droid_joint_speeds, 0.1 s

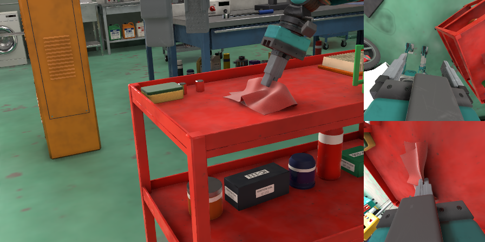R joints 39 93 -50 78 119 -66 26, 403 -558 862, 33 30 -90, -66 -60 -45, 2. L joints 114 0 -89 77 113 -96 79, 403 -74 1047, 0 0 -100, 0 -100 0, 94. Torso joints 123. Camera 215 338 1094, 40 -85 -33, -91 -40 -7

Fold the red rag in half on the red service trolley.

[0.42, -0.44, 0.47, 0.19, -1.21, -1.02, 0.94, 1.00, 0.00, 0.01, 0.00, 0.01, 0.00, 0.00, 0.00, 0.00, 0.000]
